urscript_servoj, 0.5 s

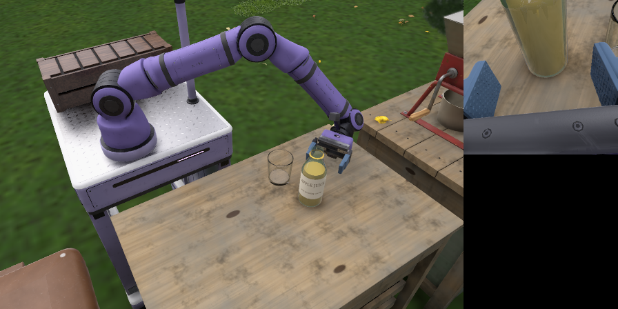R joints -63 66 -7 73 -53 100 -37, 692 408 88, 43 -89 -18, -90 -44 1, 94. Camera 1242 -204 809, -67 35 -66, 50 87 -4
servoj([-1.1076, 1.1484, -0.1233, 1.2714, -0.9173, 1.7408, -0.6504])
rq_move(0)

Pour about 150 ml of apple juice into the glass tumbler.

servoj([-1.0374, 1.1107, -0.1551, 1.4220, -0.9639, 1.6086, -0.5966])
